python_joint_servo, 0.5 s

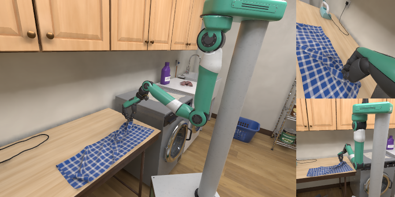R joints 40 -8 121 17 -83 -29, 454 -211 863, -4 1 -100, 99 -15 -4, 0, tips 18 49 153, 30 61 155, 4 63 154. Camera 517 780 1393, -17 -92 -35, -99 15 8
arm.servo_j([0.696, -0.140, 2.106, 0.304, -1.441, -0.506])
arm.gripper.move(0.000)
arm.move_thumb(0.018, 0.049, 0.153)
arm.move_index(0.030, 0.061, 0.155)
arm.move_middle(0.004, 0.063, 0.154)

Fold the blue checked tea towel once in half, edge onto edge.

arm.servo_j([0.910, -0.188, 2.117, 0.527, -1.634, -1.000])
arm.move_thumb(0.025, 0.083, 0.138)
arm.move_index(0.028, 0.039, 0.144)
arm.move_middle(0.006, 0.052, 0.148)
